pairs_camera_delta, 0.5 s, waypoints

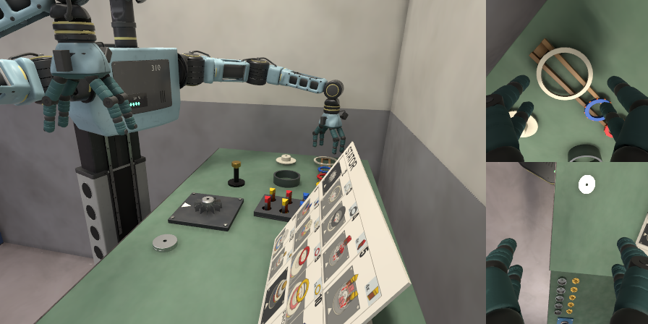R -268 -68 550, 0 94 35, 99 4 -11, 112, tips 19 -66 131, 19 66 131, -19 66 131, -19 -66 131. L 335 -63 1236, -1 94 35, 53 30 -79, 89, tips 19 54 132, 19 -51 132, -19 -51 132, -19 51 132. Base. Camera 451, 0 -94 -35

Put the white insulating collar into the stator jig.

R: position x=+0 y=+1 z=-1 thumb thumb_x=+0 thumb_y=+0 thumb_z=+0 index index_x=+0 index_y=+0 index_z=+0 middle middle_x=+0 middle_y=+0 middle_z=+0 ring ring_x=+0 ring_y=+0 ring_z=+0 | L: position x=+0 y=+25 z=+18 rotation rx=+0.0 ry=-6.7 rz=-2.6 grip=+10 thumb thumb_x=+0 thumb_y=+3 thumb_z=-1 index index_x=+0 index_y=-6 index_z=-2 middle middle_x=+0 middle_y=-6 middle_z=-2 ring ring_x=+0 ring_y=+6 ring_z=-2 | base forward=+0 left=+1 turn_left=+0.0
